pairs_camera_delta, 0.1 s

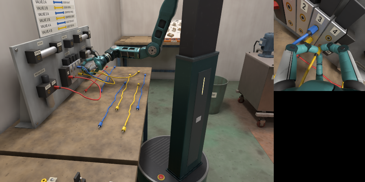R -337 -127 1190, -88 47 2, -17 -36 92, 13, tips 0 -13 136, 11 7 145, -17 10 138. Base. Camera 1290, -2 -91 -42

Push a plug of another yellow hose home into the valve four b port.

position x=-3 y=-1 z=+0 rotation rx=+0.0 ry=+0.3 rz=+0.2 grip=-13 thumb thumb_x=+0 thumb_y=+5 thumb_z=-3 index index_x=+0 index_y=+0 index_z=+0 middle middle_x=+6 middle_y=-4 middle_z=-3 | base forward=+0 left=+0 turn_left=+0.0
